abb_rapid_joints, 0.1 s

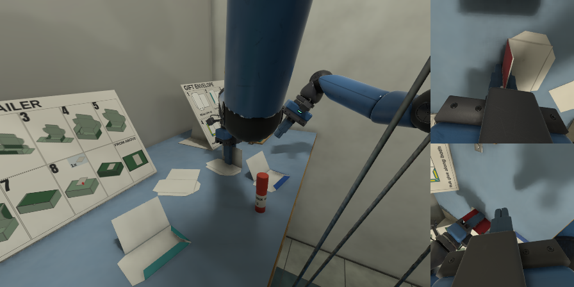R joints -2 8 96 30 -88 29, 533 -86 90, 22 50 -84, -34 -77 -55, 0. L joints -13 16 78 0 -93 -142, 522 111 13, 0 0 -100, -42 91 -1, 6. Torso joints 687. Base. Camera -87 327 321, 90 -24 -35, -26 -96 -2
T_ROB_R: MoveAbsJ [-2.4,8.1,95.5,29.6,-87.9,29.2], vmax, fine, tool0;
T_ROB_R: g_MoveTo 0.0;
T_ROB_L: MoveAbsJ [-13.2,15.7,78.0,0.2,-93.4,-142.2], vmax, fine, tool0;
T_ROB_L: g_MoveTo 5.5;
Set_torso [687.4];
Set_base [0.0,0.0,0.0];

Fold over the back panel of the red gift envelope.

T_ROB_R: MoveAbsJ [-2.4,8.2,95.5,29.5,-87.9,29.2], vmax, fine, tool0;
T_ROB_R: g_MoveTo 5.0;
T_ROB_L: MoveAbsJ [-13.1,15.7,77.7,0.3,-92.9,-142.3], vmax, fine, tool0;
T_ROB_L: g_MoveTo 0.0;
Set_base [0.0,-0.1,0.0];
